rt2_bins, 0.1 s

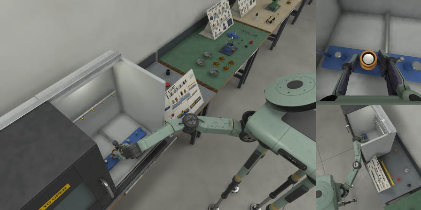R 689 657 87, 62 18 -77, 28 -96 1, 51. Base. Camera 48 878 1283, 48 -43 -76, -66 -75 0

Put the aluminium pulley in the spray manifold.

0 126 127 133 128 128 128 152 128 128 128
